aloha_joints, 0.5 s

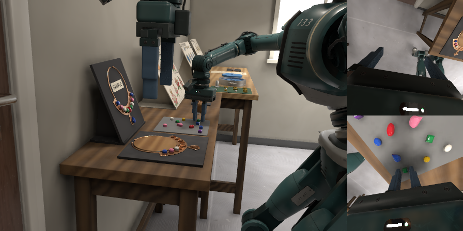R joints 81 60 -99 115 79 -77 -18, 395 -255 20, -1 -1 -100, 96 -27 0, 22. L joints -21 116 27 95 115 -91 17, 412 435 263, 0 0 -100, 0 -100 0, 110. Torso joints 354. Base. Camera 309 927 349, 15 -95 -26, -99 -17 4
[-0.371, 2.031, 0.468, 1.665, 2.001, -1.585, 0.289, 1.00, 1.421, 1.045, -1.732, 2.008, 1.376, -1.348, -0.307, 0.20, 0.354, 0.000, 0.000, 0.000]

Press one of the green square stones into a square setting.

[-0.371, 2.031, 0.468, 1.665, 2.001, -1.585, 0.289, 1.00, 1.425, 1.046, -1.728, 2.011, 1.382, -1.355, -0.307, 0.07, 0.354, 0.000, 0.000, 0.000]
